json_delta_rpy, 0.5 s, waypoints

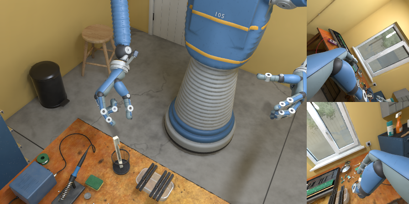R 949 -96 255, 38 71 -60, 89 -45 2, 30, tips 26 36 198, 28 114 200, 11 70 120, -18 64 106. L 540 408 352, 64 -77 -2, -76 -64 11, 154, tips 26 17 196, 37 -167 199, 7 -168 200, -22 -169 194. Camera 1557 406 1190, -60 -34 -73, -53 85 4

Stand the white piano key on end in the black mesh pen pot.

{"right": {"position": {"x": -64.1, "y": -6.9, "z": 20.0}, "rotation": {"roll": 0.1, "pitch": 0.8, "yaw": 1.3}, "thumb": {"thumb_x": 0.1, "thumb_y": -0.2, "thumb_z": 0.0}, "index": {"index_x": -0.2, "index_y": 0.4, "index_z": -0.1}, "middle": {"middle_x": -0.4, "middle_y": 0.2, "middle_z": -0.4}, "ring": {"ring_x": 0.0, "ring_y": 0.0, "ring_z": 0.1}}, "left": {"position": {"x": 0.7, "y": -0.7, "z": -0.3}, "rotation": {"roll": 0.2, "pitch": 0.1, "yaw": 0.1}}}
